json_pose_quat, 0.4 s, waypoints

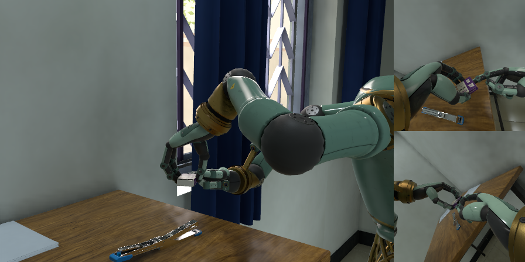R 331 240 61, -64 76 11, 77 64 2, 0, tips 28 65 79, 24 92 102, 4 33 54. L 359 297 83, 9 -17 -98, -86 -50 1, 25, tips 12 -18 104, 20 -56 105, 5 -56 105. Camera -118 864 291, 62 -77 -16, -78 -62 0
{"right": {"position": [0.331, 0.240, 0.061], "rotation": [0.673, -0.276, -0.606, -0.321], "gripper": 0.000, "thumb": [0.028, 0.065, 0.079], "index": [0.024, 0.092, 0.102], "middle": [0.004, 0.033, 0.054]}, "left": {"position": [0.359, 0.297, 0.083], "rotation": [0.052, 0.863, -0.496, 0.085], "gripper": 0.025, "thumb": [0.012, -0.018, 0.104], "index": [0.020, -0.056, 0.105], "middle": [0.005, -0.056, 0.105]}}

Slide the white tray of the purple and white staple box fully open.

{"right": {"position": [0.317, 0.262, 0.063], "rotation": [0.673, -0.276, -0.607, -0.321], "thumb": [0.028, 0.066, 0.079], "index": [0.024, 0.093, 0.101]}, "left": {"rotation": [0.052, 0.862, -0.496, 0.085], "gripper": 0.010, "thumb": [0.014, -0.032, 0.101], "index": [0.019, -0.049, 0.103], "middle": [0.005, -0.050, 0.103]}}
